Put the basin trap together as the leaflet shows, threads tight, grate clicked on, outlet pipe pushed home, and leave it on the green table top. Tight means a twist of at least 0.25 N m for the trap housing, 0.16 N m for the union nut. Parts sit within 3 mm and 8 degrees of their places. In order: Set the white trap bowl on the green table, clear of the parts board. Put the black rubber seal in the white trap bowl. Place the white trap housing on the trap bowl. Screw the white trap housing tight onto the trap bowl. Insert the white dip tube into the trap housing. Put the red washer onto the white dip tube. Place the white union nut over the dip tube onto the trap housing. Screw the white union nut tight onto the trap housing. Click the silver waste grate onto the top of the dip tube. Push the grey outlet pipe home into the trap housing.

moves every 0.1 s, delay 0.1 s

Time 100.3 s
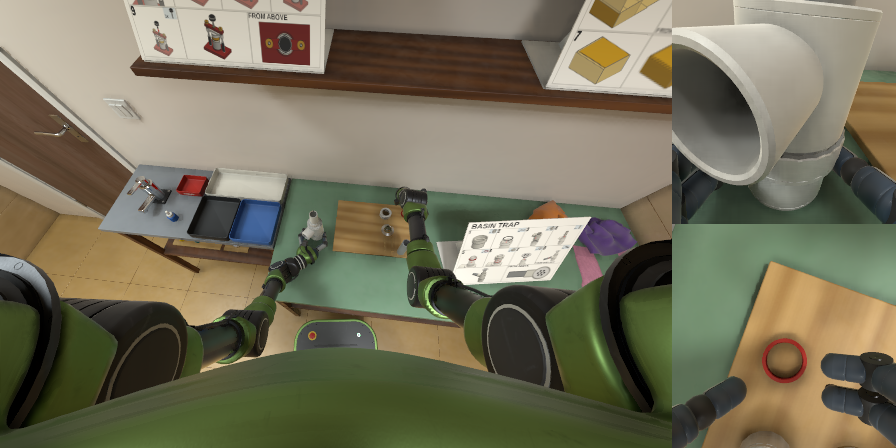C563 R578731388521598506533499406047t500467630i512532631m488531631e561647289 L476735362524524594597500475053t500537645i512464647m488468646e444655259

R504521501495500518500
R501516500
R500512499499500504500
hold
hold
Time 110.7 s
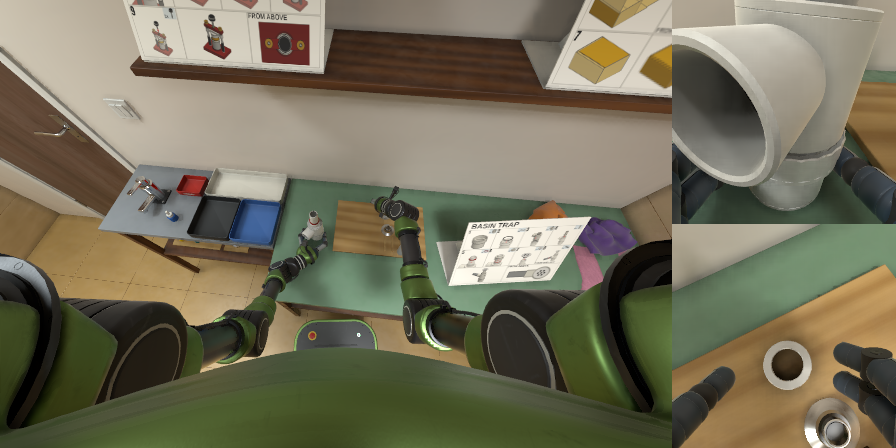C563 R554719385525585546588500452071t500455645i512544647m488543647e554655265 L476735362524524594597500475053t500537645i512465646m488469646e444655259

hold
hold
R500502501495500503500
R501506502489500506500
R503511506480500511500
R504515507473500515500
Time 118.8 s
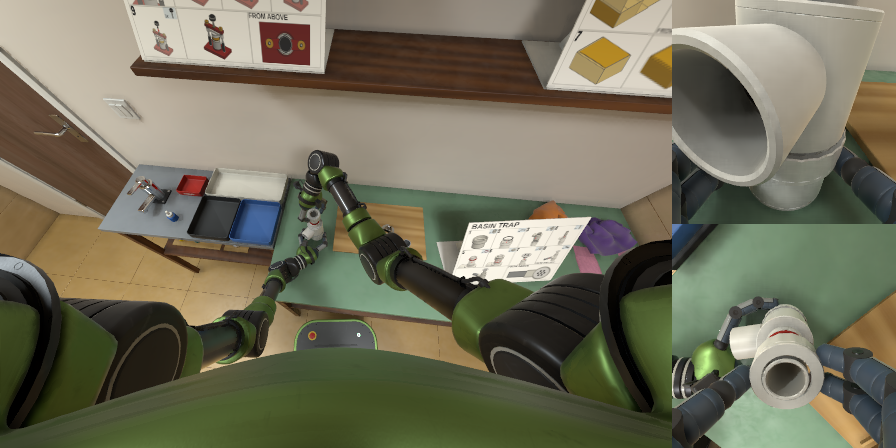C563 R477697363499600500565501576044t500470645i512531647m488531646e528637299 L477735362524524594597500475053t500537645i512465646m488469646e444655259

R501507499500486500500
R500507499500485500500
R500506499500485500500
R501506499500485500500
R501506499500485500500
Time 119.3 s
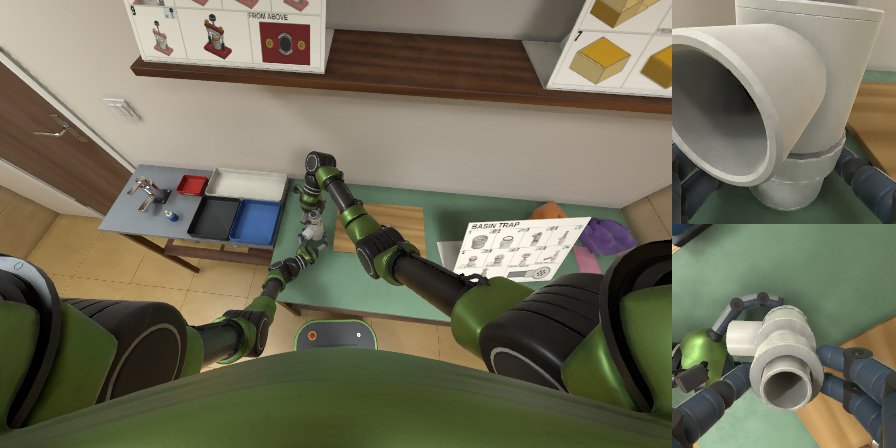C563 R477700363499600500549501587044t500470645i512531647m488531646e526634302 L477735362524524594597500475053t500537645i512465646m488469646e444655259

R501507499500485500500
R501507498500485500500
R500506499500487500500
R500506499500490500500
R501506499
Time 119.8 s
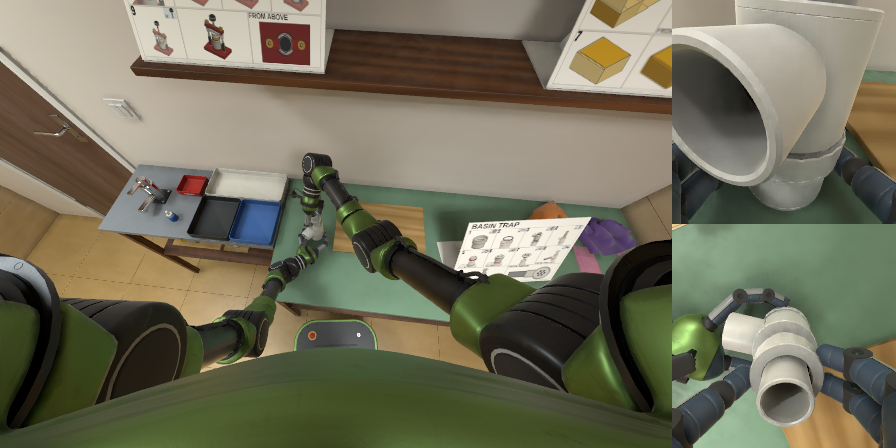C563 R477703363499600499532501595044t500470645i512531647m488531646e524631305 L477735362524524594597500475053t500537645i512465646m488469646e444655259

R501507499
R501506499
hold
R501499499
hold
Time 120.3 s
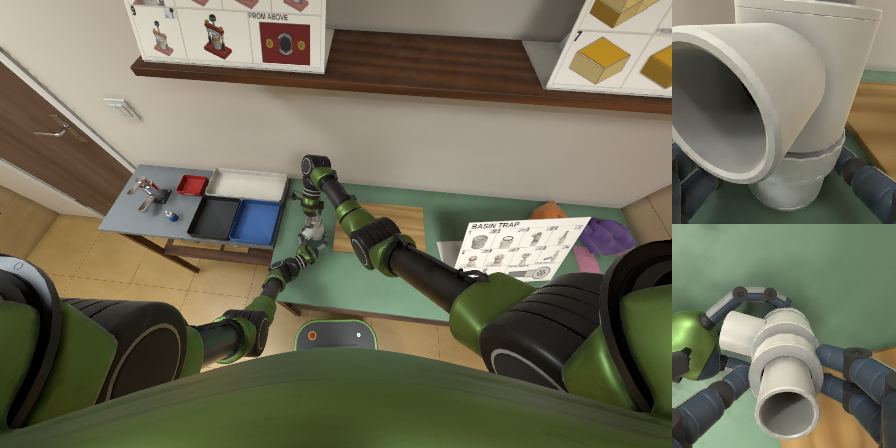C563 R477704363499600499529501596044t500470645i512531647m488530646e523630306 L477735362524524594597500475053t500537645i512465646m488469646e444655259

hold
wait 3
R501499498500501500500
R501499498500503500500t500519495i500483496m500484497
R500499499500505500500t500524492i500480494m500481495
R500499499500510500500m500480495
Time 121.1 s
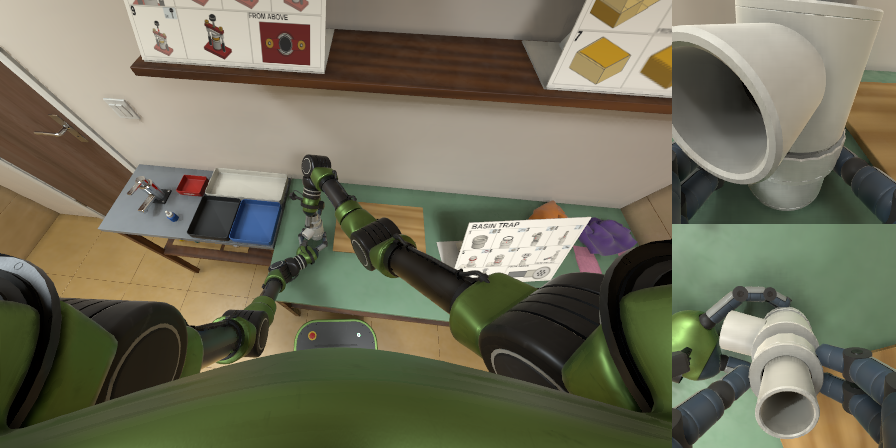C563 R478704363499600499531501595043t500470645i512530646m488530646e524631305 L477735362524524594597500475053t500537645i512465646m488469646e444655259

R500499499500524500500t500525492i500480494
R501499499501541500500t500524492
R501500498500553501500
R501500498500560501500
R501500498500562501500
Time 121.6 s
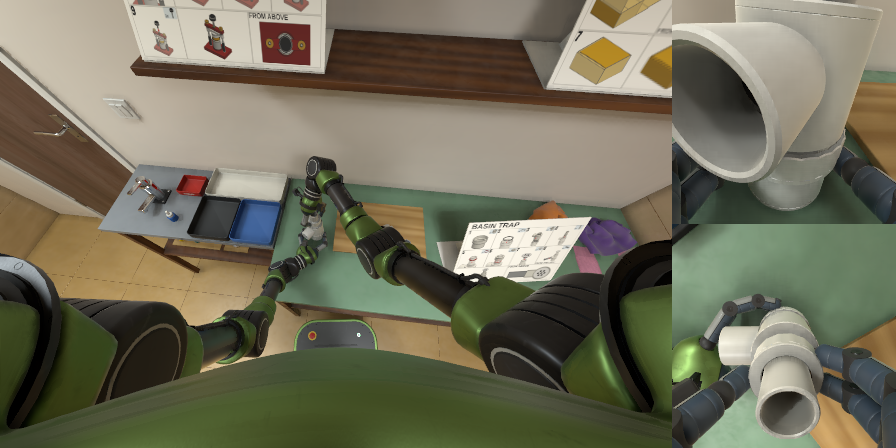C563 R477704363500600500568500573043t500470645i512530646m488530646e529638298 L477735362524524594597500475053t500537645i512465646m488469646e444655259

R501500498500563501500
R500500498500563501500
R500499498500562501500
R500500498501562500500
R500500498501562500500
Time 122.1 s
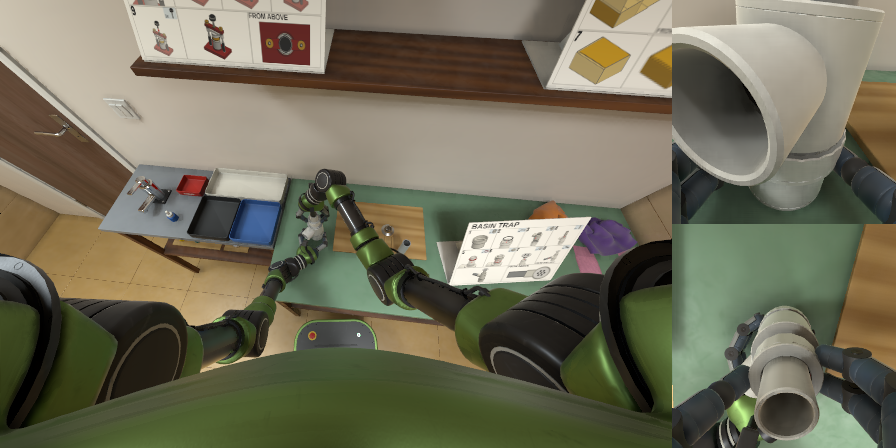C563 R477704363500600500600500498043t500470645i512530646m488530646e535647285 L477735362524524594597500475053t500537645i512465646m488469646e444655259

R500500498501563500500
R500500499501560501500
R499499499501544501500
hold
hold
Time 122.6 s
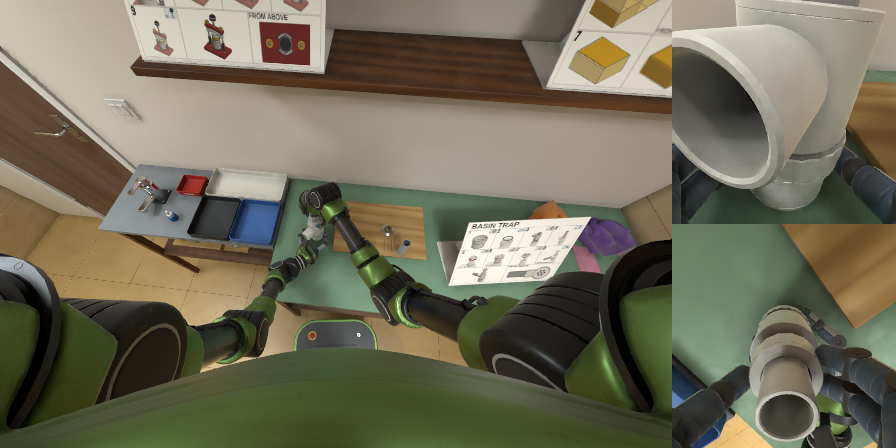C563 R477704363499600500571501430043t500470645i512530646m488530646e536650277 L477735362524524594597500475053t500537645i512465646m488469646e444655259

hold
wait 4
R501500499
hold
hold
R500500498500498500500t500512497i500490498m500490498
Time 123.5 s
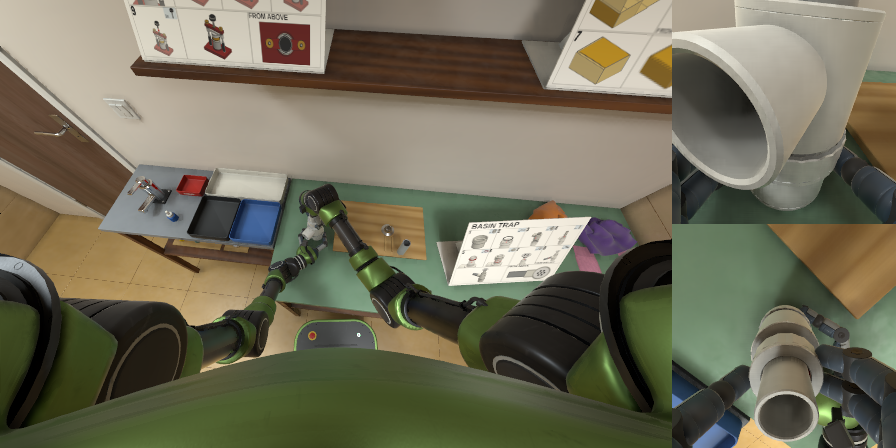C563 R477704363500600501568501427043t500470645i512530646m488530646e536650277 L477735362524524594597500475053t500537645i512465646m488469646e444655259

R500500498500496500500t500501500i500499500m500499500
R500500499500489500500t500499500i500501500m500501500
R501500499500480500500t500498500i500503500m500503500 Lt500474493i500521495m500519495
R501500499500464499500t500497500i500504500m500504500
R501500499500449499500t500497500
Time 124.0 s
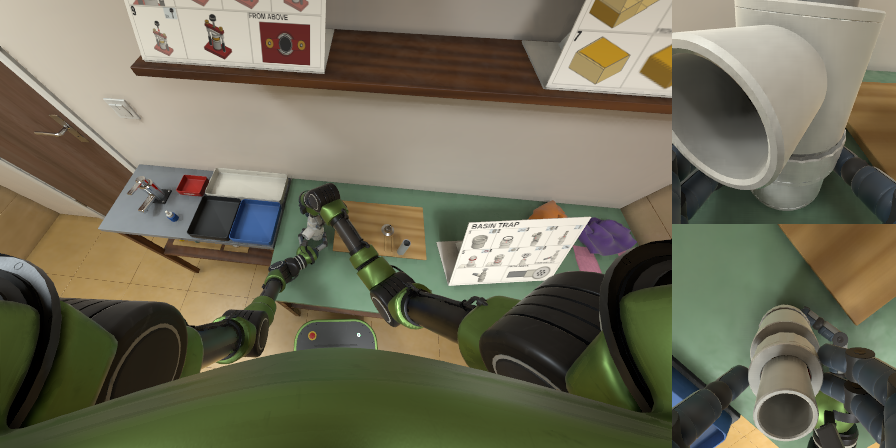C563 R477705363500600500580500440049t500466645i512533646m488533646e536650278 L477735362524524594597500475053t500537645i512465646m488469646e444655259

R500499500500437500500
R500499500500431501500
R500498501500429501500
R500498500500429501500t500499500m500501500
R500498500499429501500
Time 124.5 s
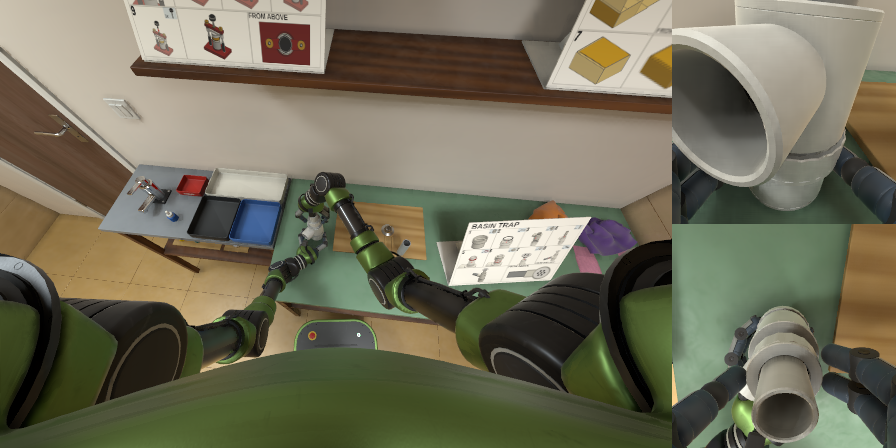C563 R477705363501600501597498524053t500465645i512535646m488535646e533644289 L477735362524524594597500475053t500537645i512465646m488469646e444655259

R500498500499428501500
R500498500499428501500
R500497499499432500500
R500497498498450500500
hold
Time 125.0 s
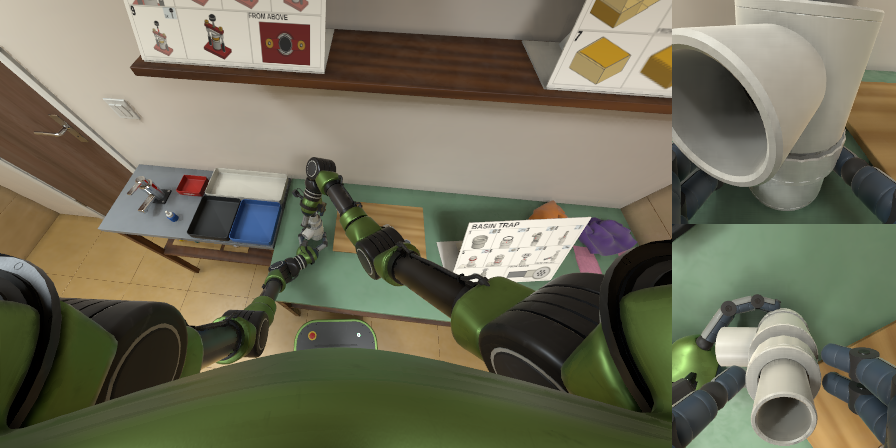C563 R477705363500600501540499592054t500464645i512535646m488535646e525633303 L477735362524524594597500475053t500537645i512465646m488469646e444655259

hold
hold
hold
hold
Rt500504500i500496500m500496500
R501499499501502500500i500495500m500495500
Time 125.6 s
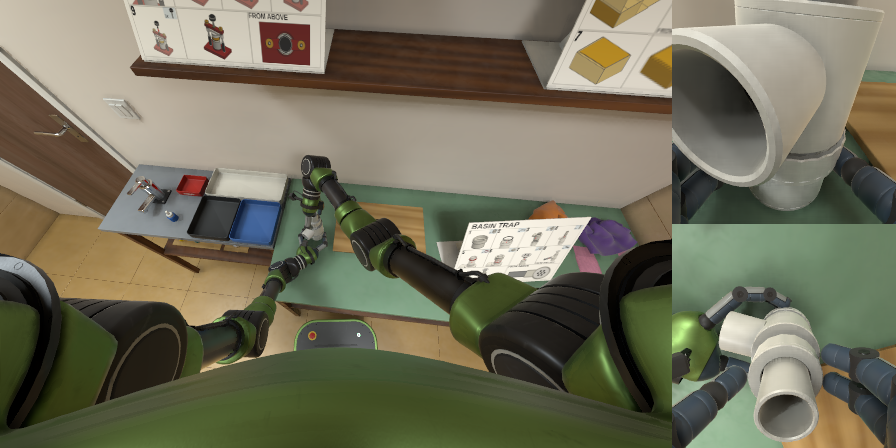C563 R477704363500600500530500595054t500464645i512535646m488535646e523631305 L477735362524524594597500475053t500537645i512465646m488469646e444655259

R501499499501505500500t500504500
R501500499500510500500t500504500i500495500m500495500
R501500499500525500500t500500501i500499500m500499500
R501500499500540500500t500509499i500494499m500493499
R501500498500553500500t500519495i500487497m500486497
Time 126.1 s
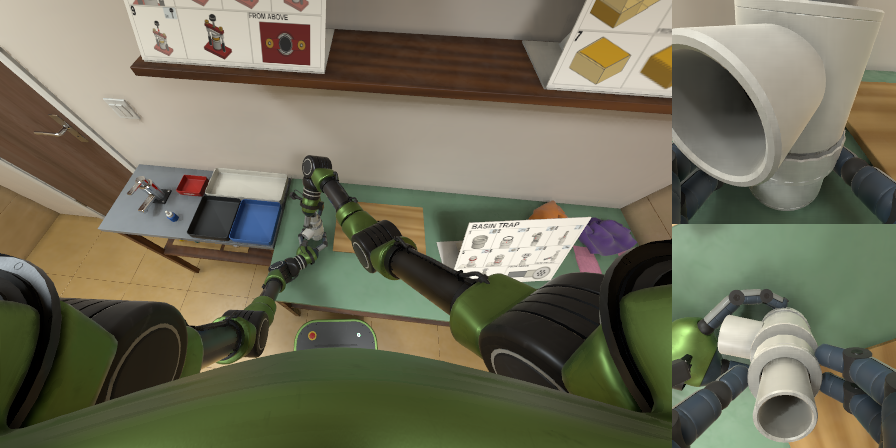C563 R477704363500600500544500590047t500467646i512531647m488531647e526634303 L477735362524524594597500475053t500537645i512465646m488469646e444655259

R500499498500559501500t500525491i500482495m500481495
R500499498500562501500i500482495
R500499498500563501500t500524492i500479494m500479494
R500499499500563501500
R500499499501562501500
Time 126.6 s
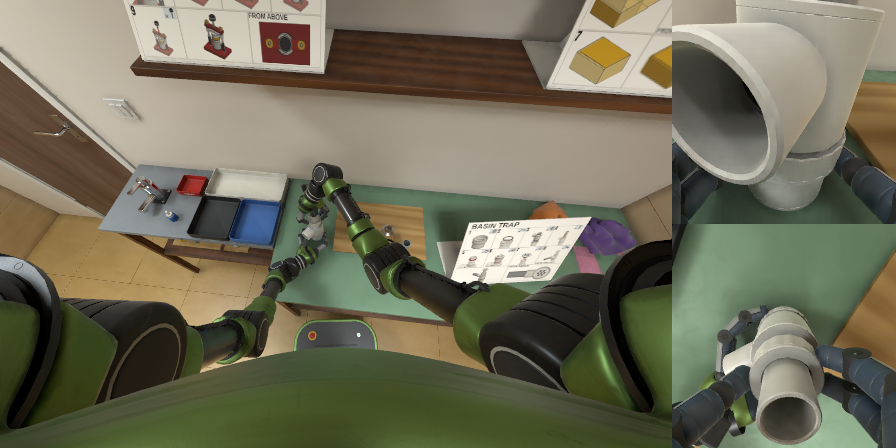C563 R477705363501600500595499531042t500470644i512530646m488530646e533644290 L477735362524524594597500475053t500537645i512465646m488469646e444655259

R500499499501562501500
R500499499501562501500
R500499499501562501500
R500499499501559501500
R499499499502544501500
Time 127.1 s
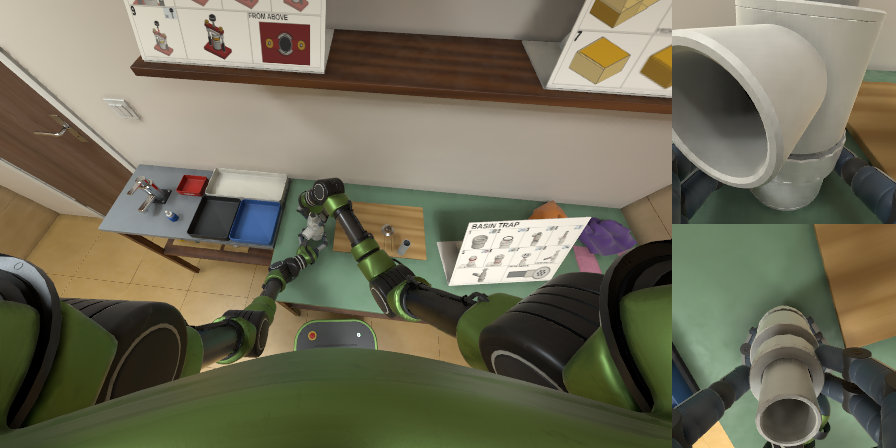C563 R477705363501600499587499450042t500470644i512530646m488530646e536649279 L477735362524524594597500475053t500537645i512465646m488469646e444655259

hold
R499499499501511500500
R500499500
hold
hold
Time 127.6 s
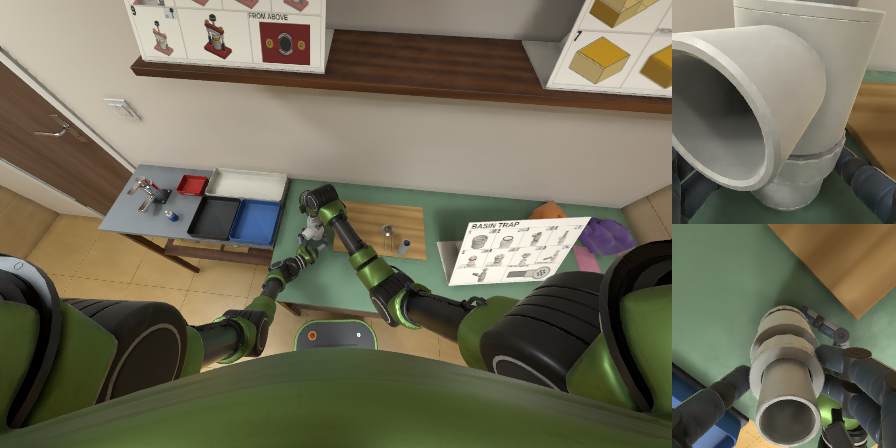C563 R477705364500600500568500427042t500470644i512530646m488530646e536650278 L477735362524524594597500475053t500537645i512465646m488469646e444655259

R500499499501498500500t500518495i500484496m500484496
R501499499501495500500t500506499i500494499m500494499
R501499499500489501500t500499500i500501500m500501500
R501499499500480501500t500498500i500502500m500502500
R501499499500464500500t500498500i500503500m500503500
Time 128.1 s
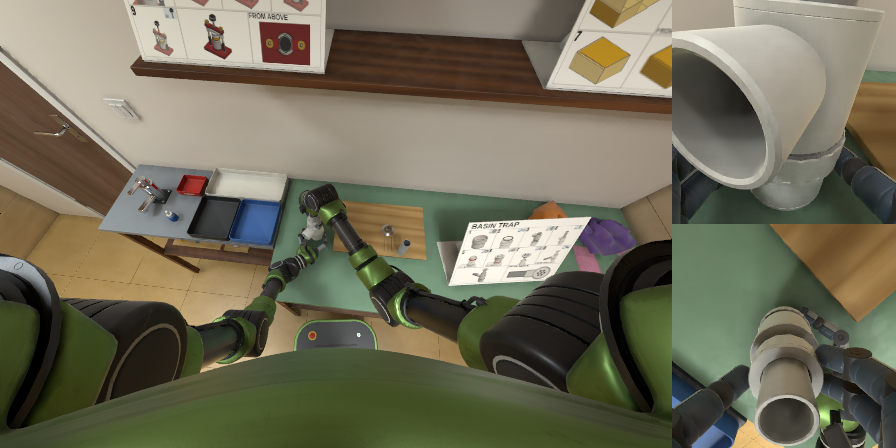C563 R477705364500600500572500431046t500468645i512531646m488532646e536650278 L477735362524524594597500475053t500537645i512465646m488469646e444655259

R501499498500448500500t500497500i500504500m500504500
R500499498500437500500i500503500
R500499499499431501500m500502500
R499498500499429502500
R500497500499428502500
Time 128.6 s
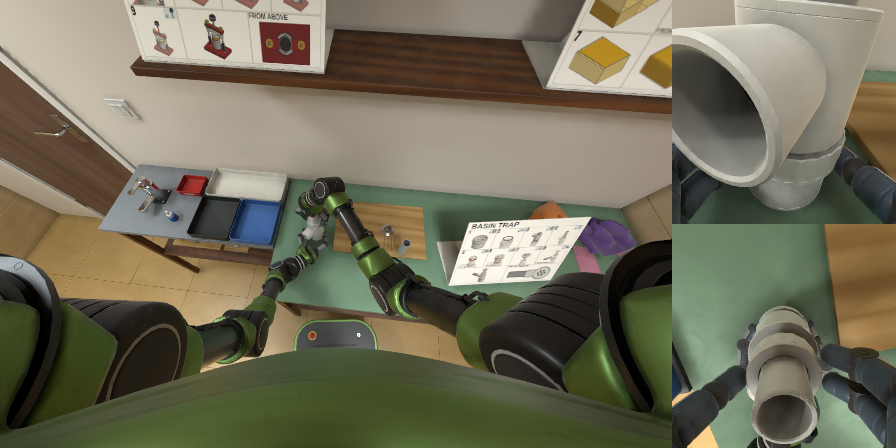C563 R477705363502600500600498496053t500465645i512535646m488535646e534646287 L477735362524524594597500475053t500537645i512465646m488469646e444655259

R500497499499428502500t500499500
R500497499499429501500
R500498499499429501500t500498500
R500498498499433500500
R500498498499450500500
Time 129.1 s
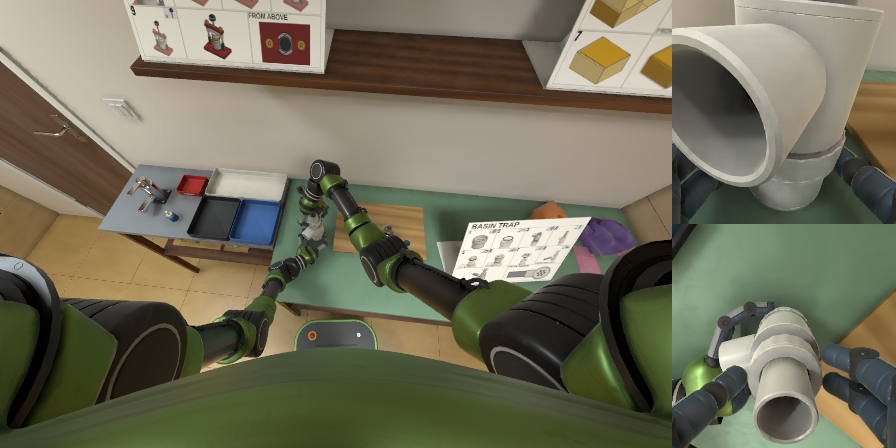C563 R477705363500600501560500580054t500464645i512535646m488535646e526635302 L477735362524524594597500475053t500537645i512465646m488469646e444655259

R500497497499471500500
Rt500500501
hold
R501499499
hold
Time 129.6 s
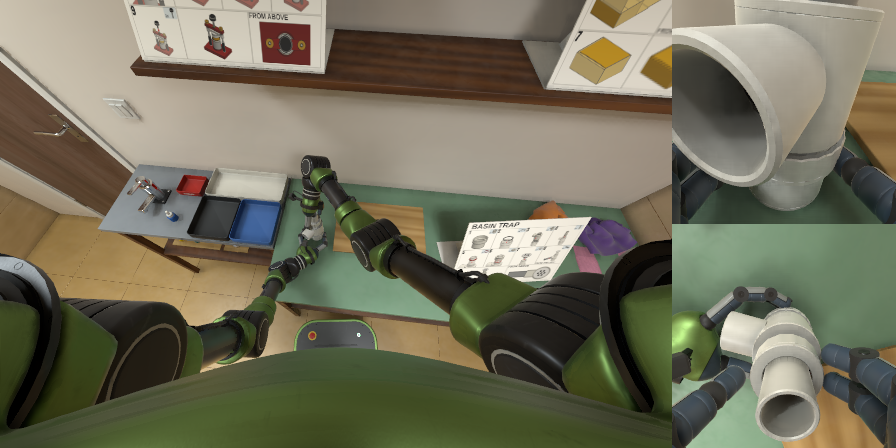C563 R477704363500600500530500595055t500463646i512535646m488535646e523631305 L477735362524524594597500475053t500537645i512465646m488469646e444655259

Rt500504500i500496500m500496500
R501499499500501500500t500505500i500495500m500495500
R501499499500502500500t500505500m500495500
R501499499500505500500t500505500i500495500m500495500
R501500499500510500500t500501500i500499500m500501500
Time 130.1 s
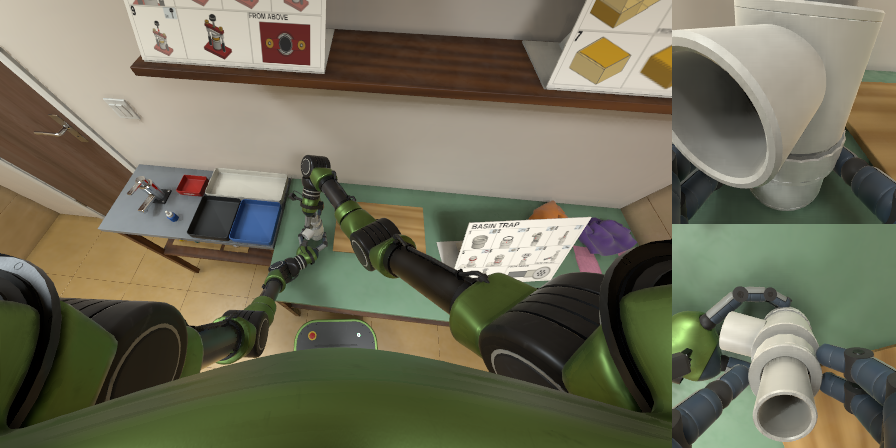C563 R477704363500600499531501595046t500468646i512531646m488532647e523631305 L477735362524524594597500475053t500537645i512465646m488469646e444655259

R501500499500525500500t500509498i500494499m500493499
R500500499500540500500t500519494i500487497m500486497
R500500499500553500500t500526491i500481495m500479495
R500499499500559501500t500524492i500481495
R501499499500562501500t500524492i500480494m500479494
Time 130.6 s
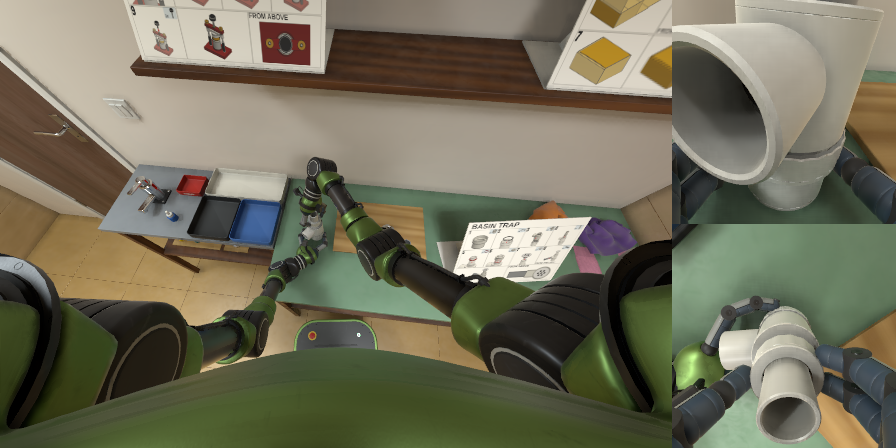C563 R477704363501600500574500568043t500471645i512530646m488531647e529638299 L477735362524524594597500475053t500537645i512465646m488469646e444655259

R501499499500563501500
R500499499500563501500
R500499499501562501500
R500499499501562500500
R500499499501562500500
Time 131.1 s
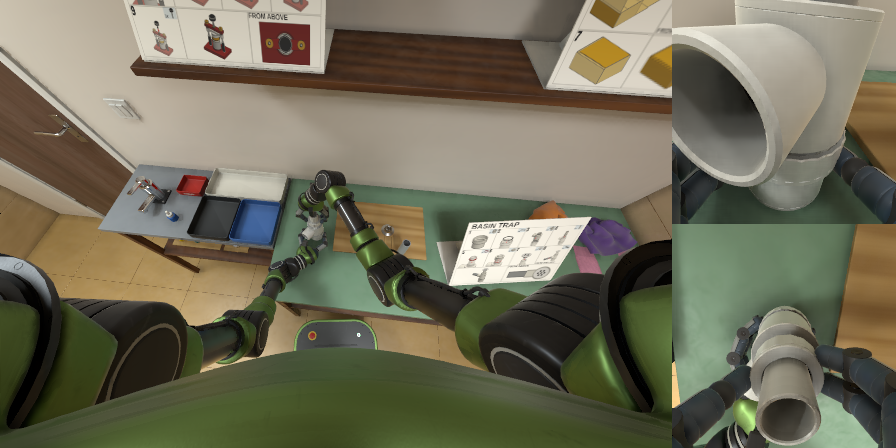C563 R477705364501600499600499490042t500471645i512530646m488531646e535647285 L477735362524524594597500475053t500537645i512465646m488469646e444655259

R500499499501563501500
R500499499501559501500
R500499499502544501500
hold
hold
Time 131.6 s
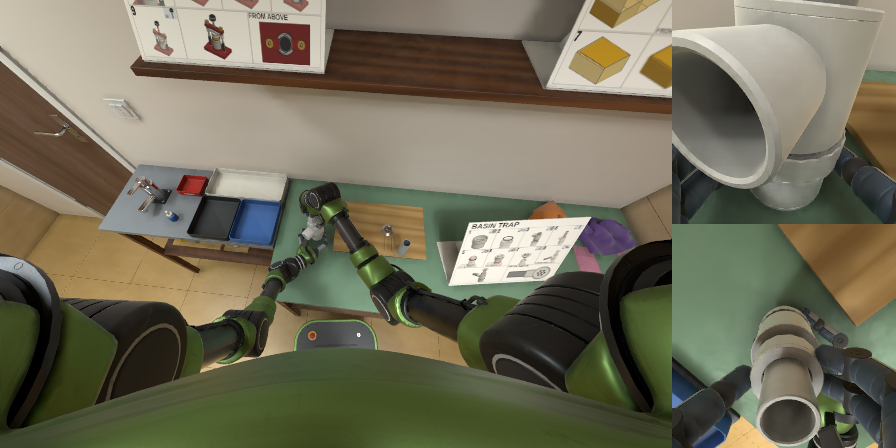C563 R477705364500600500570500429042t500471645i512530646m488531646e536650278 L477735362524524594597500475053t500537645i512465646m488469646e444655259

R500499500
R500499500500501500500
hold
hold
R500499499500498500500t500518495i500485497m500484496
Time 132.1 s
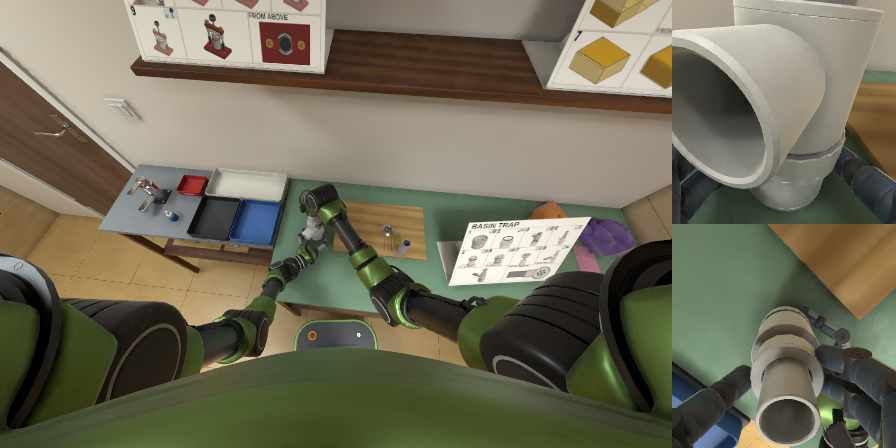C563 R477705364500600500568500427042t500471645i512530646m488531646e536650278 L477735362524524594597500475053t500537645i512465646m488469646e444655259

R500499499500495500500t500506499i500495499m500494499
R500499499500489500500t500499500i500501500m500501500
R501499499500480500500t500498500i500502500m500502500
R501500498500464500500t500497500i500503500m500503500
R501500498500449500500t500497500i500503500m500503500
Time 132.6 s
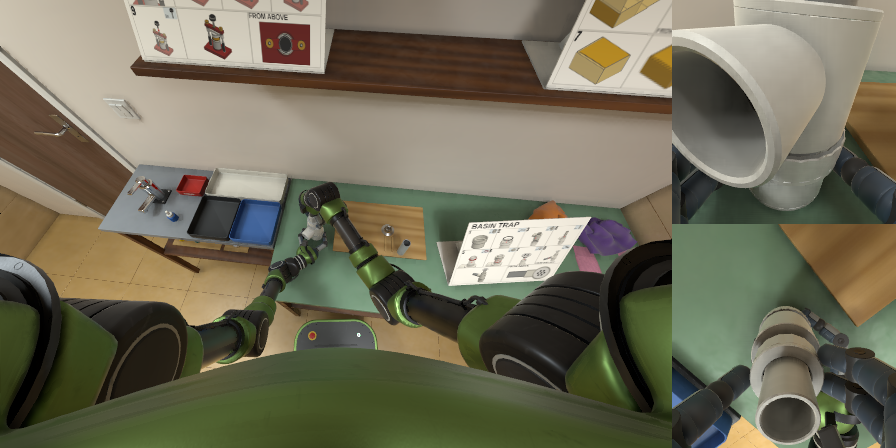C563 R477705364501600500580499440048t500468645i512533646m488533647e536649279 L477735362524524594597500475053t500537645i512465646m488469646e444655259

R500499498500437501500t500497500m500503500
R500499499500431501500m500501500
R499498499500429501500t500499500
R500498499500429501500t500499500
R500498499499429501500t500499500i500501500
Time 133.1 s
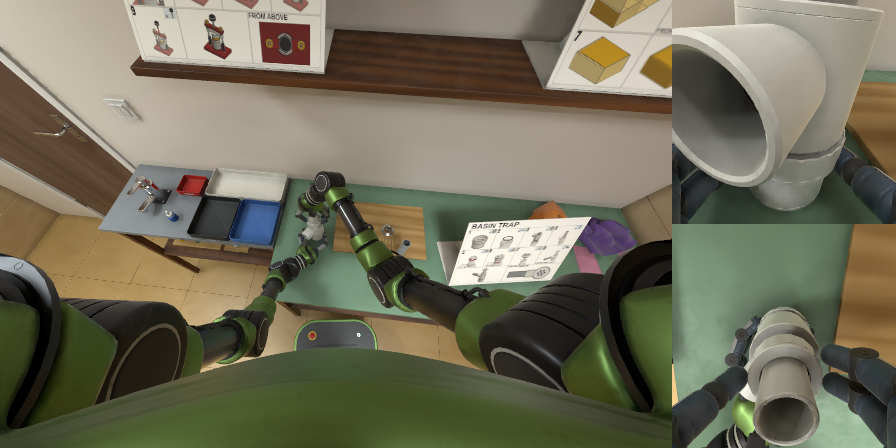C563 R477705363501600501597499525053t500465645i512535646m488535646e533644290 L477735362524524594597500475053t500537645i512465646m488469646e444655259

R500498499499429501500
R500498499499429500500t500499500
R500498498499432500500
R500498497498450500500
R500498497498471500500
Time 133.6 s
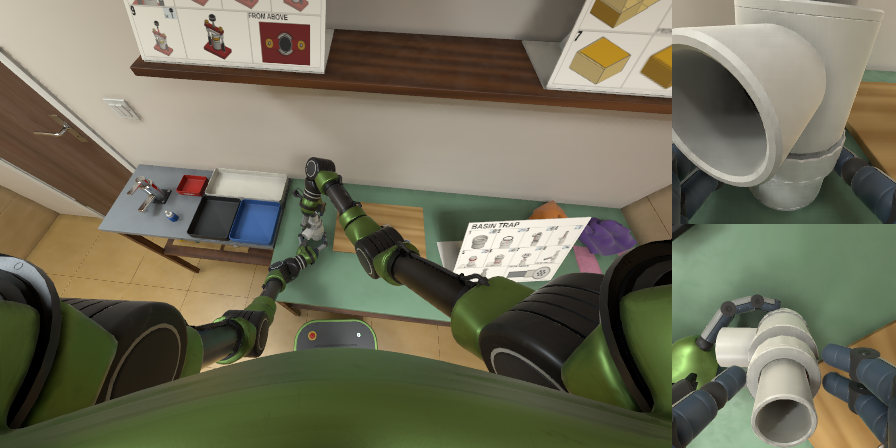C563 R477705363500600501540499592054t500464645i512535646m488535646e525633304 L477735362524524594597500475053t500537645i512465646m488469646e444655259

hold
hold
R501499499500499500500
hold
hold
R501499499500501500500t500504500i500496500m500496500
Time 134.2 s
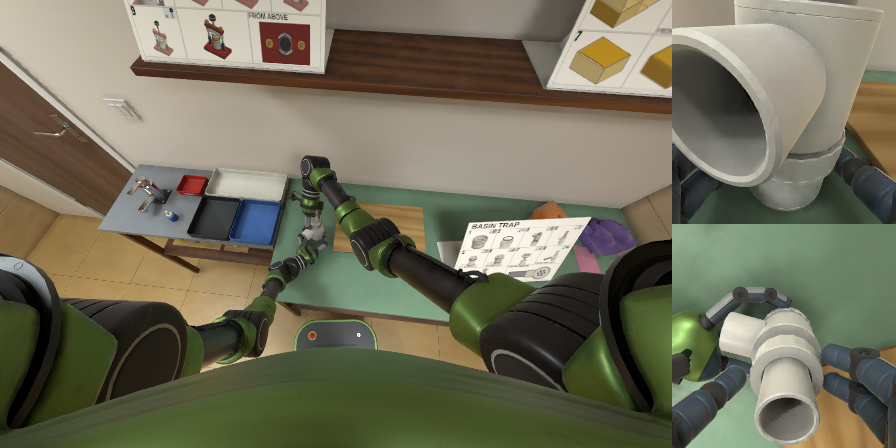C563 R477705363500600500530500595054t500464645i512535646m488535646e523631306 L477735362524524594597500475053t500537645i512465646m488469646e444655259

R501499499500502500500m500495500
R501499499500505500500t500504500i500495500m500495500
R501499499500510500500t500504500i500495500m500495500
R501499499501525500500t500499500i500495500m500501500
R500500499501540500500t500503500i500498500m500497500
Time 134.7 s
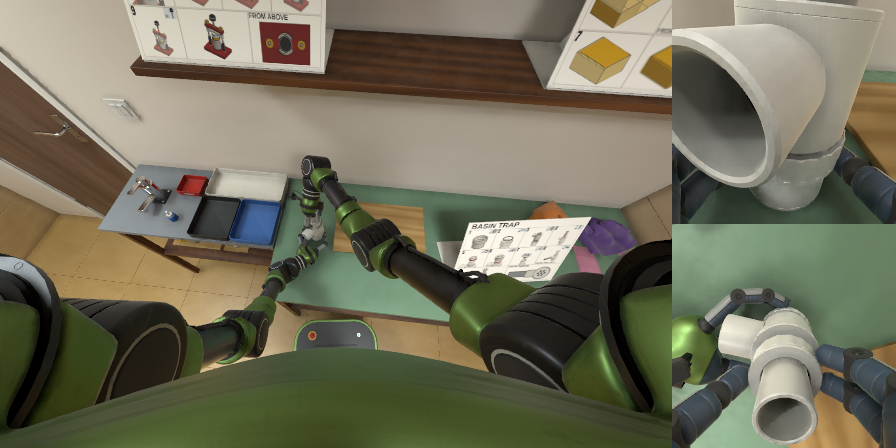C563 R477705363500600500539500592046t500467645i512530646m488532647e524632304 L477735362524524594597500475053t500537645i512465646m488469646e444655259

R500500499500553500500t500513497i500492498m500490498
R501500499500559500500t500523493i500485496m500482495
R501499499500562501500t500525492i500482495m500480495
R501499499500563501500i500481495m500479495
R501499499500563501500
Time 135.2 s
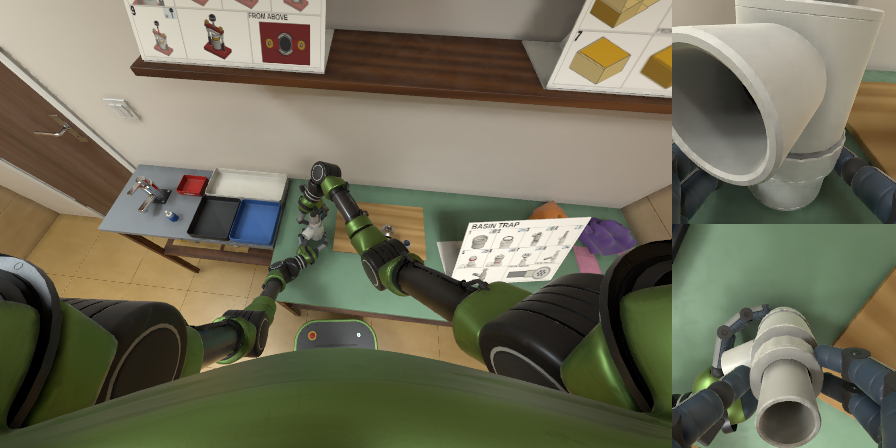C563 R477705363501600500592499540043t500470644i512529646m488531646e532642293 L477735362524524594597500475053t500537645i512465646m488469646e444655259

R500499499500563501500
R500499499501562501500
R500499499501562501500
R500499499501562500500
R500499499501559500500
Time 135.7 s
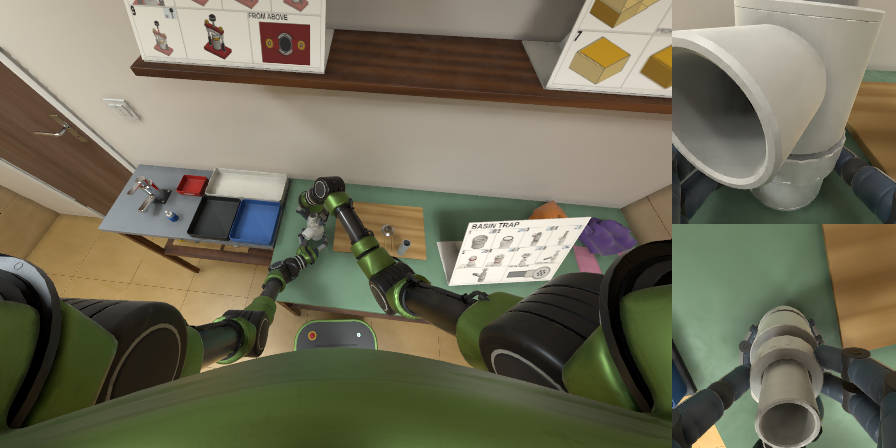C563 R477705364501600498591499458043t500470644i512529646m488530647e536648282 L477735362524524594597500475053t500537645i512465646m488469646e444655259

R500499499502544501500
hold
hold
R500499500
hold
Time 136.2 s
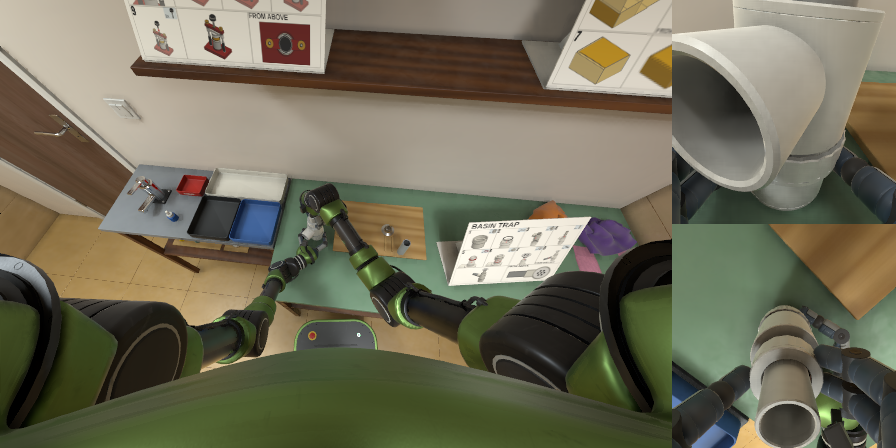C563 R477705364499600500568500427043t500470644i512529646m488530647e536650278 L476735362524524594597500475053t500537645i512465646m488469646e444655259

hold
R500499499500498500500t500518495i500486496m500484496
R500499499500496500500t500506499i500495499m500495499
R501499499500489500500t500499500i500501500m500501500
R501499499501480500500t500498500i500502500m500502500
R501500499500464500500t500497500i500503500m500503500
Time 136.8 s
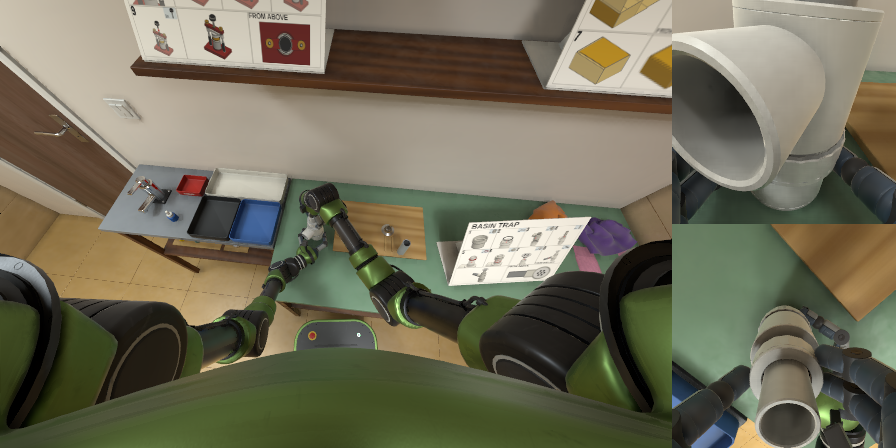C563 R477705364500600500572500431046t500468645i512531646m488532647e536650278 L477735362524524594597500475053t500537645i512465646m488469646e444655259

R501500498500449500500t500497500i500503500m500503500
R500499499500437500500t500497500m500503500
R500499499500431501500
R499498500500429502500
R500498499500429502500i500502500
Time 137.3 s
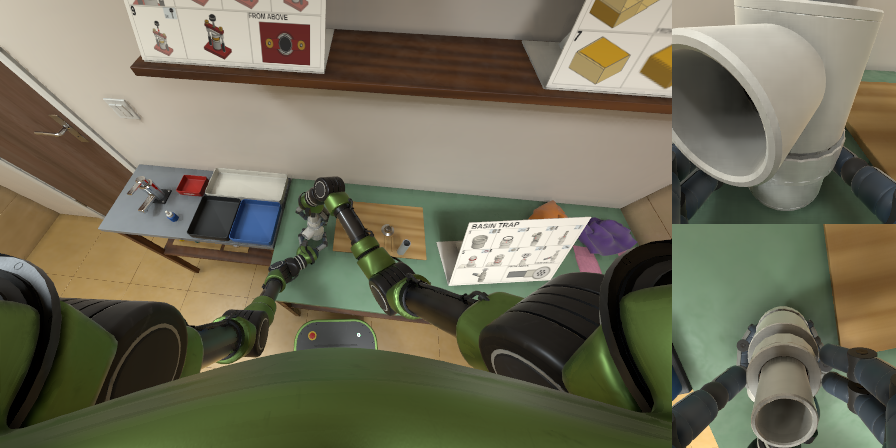C563 R477705363501600500600499496053t500464645i512534646m488535647e534646287 L477735362524524594597500475053t500537645i512465646m488469646e444655259

R500498499500429501500
R500498499500429501500t500499501
R500499498499429500500
R500498498499432500500
R500498497499450500500 Li500520496m500520495
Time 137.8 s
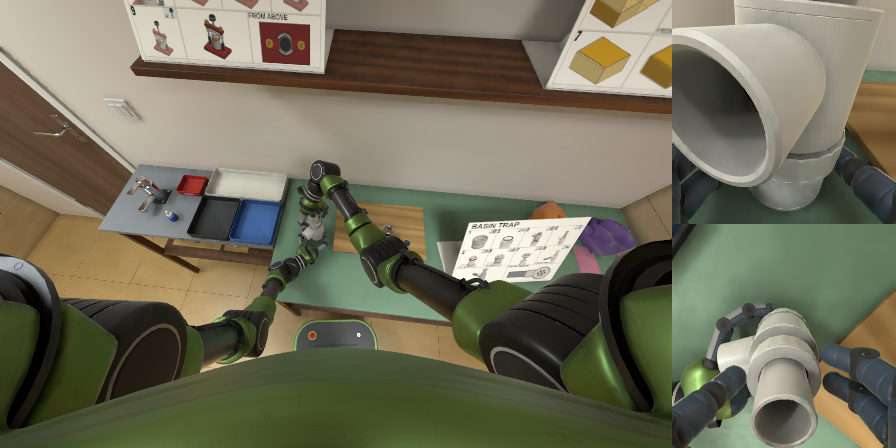C563 R477705363500600501561499579055t500463645i512535646m488536647e526635302 L477735362524524594597500475053t500537645i512465646m488469646e444655259

R500498497499471500500
R500498498499488500500
hold
R501499499
hold
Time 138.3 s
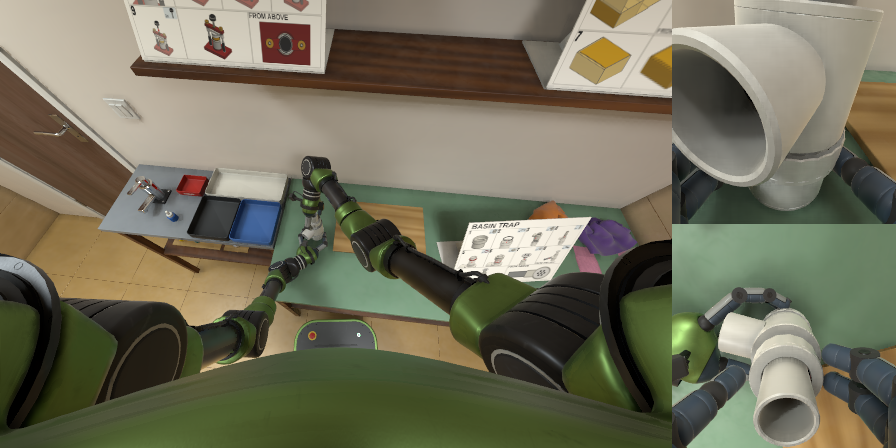C563 R477705363499600500530500595055t500463646i512535646m488536647e523631305 L477735362524524594597500475053t500537645i512464646m488469646e444655259

Rt500504500i500496501m500496500
R501499499500501500500t500505500m500495500
R501499499500502500500t500505500i500495500m500495500
R501499499500505500500t500505500i500495500m500495500
R501499499500510500500t500501500i500494500m500499500
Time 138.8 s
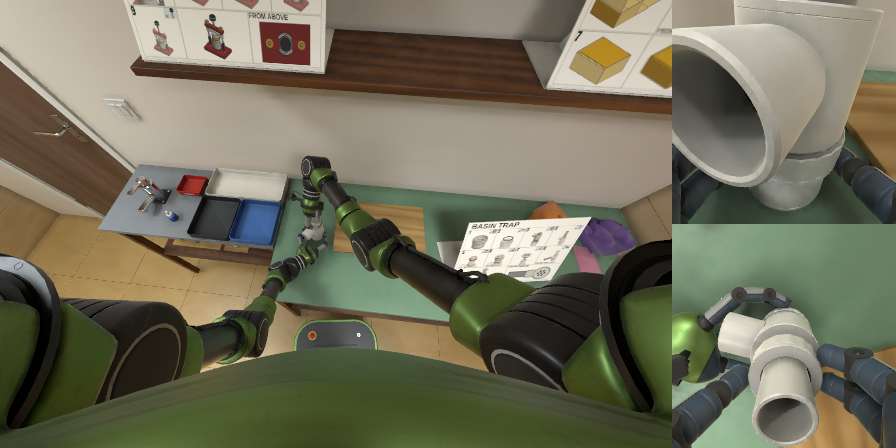C563 R477705363500600500532500595046t500468646i512531647m488532647e524631305 L477735362524524594597500475053t500537645i512465646m488469646e444655259

R501499499500525500500t500505499i500496499m500496499
R501500499501541500500t500515496i500490497m500489497
R501500499501553500500t500524492i500483495m500482495
R500499499500559500500t500526491i500481495m500481495
R501499498500561501500i500480495m500480495
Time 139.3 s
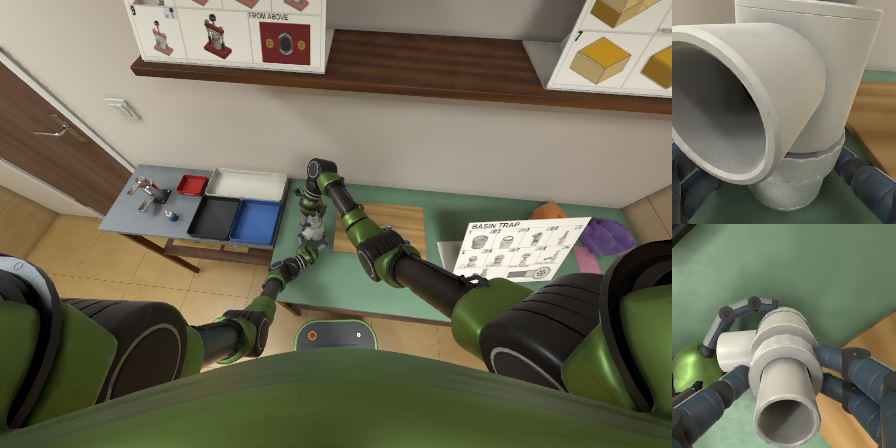C563 R477705363501600501574499568043t500470645i512530646m488530646e529638298 L477735362524524594597500475053t500537645i512465646m488469646e444655259

R500499498500562501500
R501499498500563501500i500480494
R500499499501563501500
R501499499501563501500
R500499499501563501500
